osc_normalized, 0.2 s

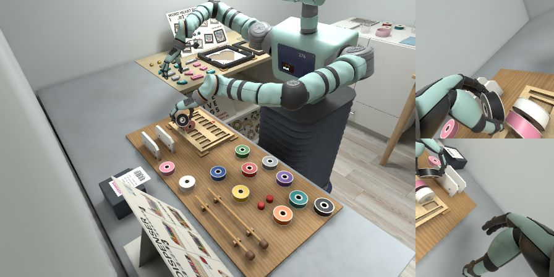R 492 -383 182, 0 0 -100, 100 0 0, 68, tips 13 -1 105, 20 80 105, 6 79 105. L 604 -151 103, 10 -27 -96, -93 33 -19, 50, tips 13 -7 105, 20 -69 105, 5 -70 105. Base. Camera 1026 654 704, -44 -65 -62, -80 59 -6

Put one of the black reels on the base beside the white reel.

[0.000, 0.000, 0.000, 0.000, 0.000, 0.000, -0.68, 0.000, 0.000, 0.000, 0.000, 0.000, 0.000, 0.000, 0.000, 0.000, -0.049, -0.100, 0.031, -0.180, 0.104, 0.112, 0.12, 0.000, 0.000, 0.000, 0.000, 0.000, 0.000, 0.000, 0.000, 0.000, 0.000, 0.000, 0.000]
